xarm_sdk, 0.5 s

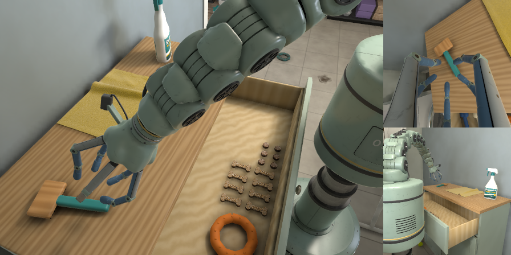R 524 -599 1016, 28 -58 -76, -17 75 -63, 58, tips 0 -35 191, 34 -11 191, 21 29 191, -21 28 192, -34 -11 192. Camera 703 -298 1484, -62 -27 -74, -38 93 -3
arm.set_servo_cartesian([524.0, -598.5, 1016.5, -140.3, 6.6, -162.0])
arm.set_gripper_position(269)
arm.move_thumb(0.0, -34.9, 191.2)
arm.move_index(33.6, -10.9, 191.5)
arm.move_middle(20.7, 28.5, 191.5)
arm.move_ring(-20.6, 28.3, 191.5)
arm.move_little(-33.5, -10.9, 191.5)

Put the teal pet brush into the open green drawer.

arm.set_servo_cartesian([533.4, -621.0, 980.5, -141.8, 6.0, -161.6])
arm.set_gripper_position(270)
arm.move_thumb(0.0, -34.9, 191.4)
arm.move_index(33.8, -11.4, 191.6)
arm.move_middle(20.8, 28.8, 191.6)
arm.move_ring(-20.7, 28.6, 191.6)
arm.move_little(-33.7, -11.4, 191.6)
